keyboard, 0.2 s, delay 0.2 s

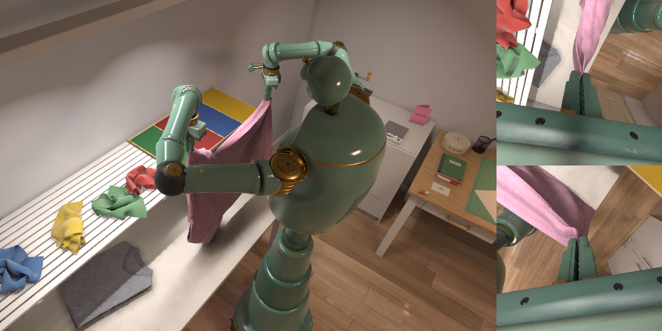R 152 872 1315, 0 100 0, -16 0 99, 2. L -139 832 905, 0 100 0, 90 0 -43, 2. Base. Camera 2302, 5 70 71, 100 -8 0

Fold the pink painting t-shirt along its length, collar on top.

R> r13 x1 L> r13 x1
